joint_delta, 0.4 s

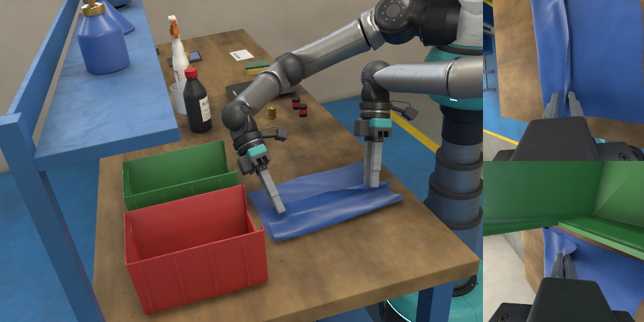R joints 38 61 -36 78 106 -65 36, 488 -286 21, 37 61 -70, -48 -52 -71, 2. L joints 89 -11 -102 99 -115 95 -114, 336 -135 32, 45 11 -89, -62 -68 -39, 18. Torso joints 257. Camera 1175 119 622, -70 -50 -51, -52 85 -12

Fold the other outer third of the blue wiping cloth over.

R499500501500501500499498 L500582564548527443475500
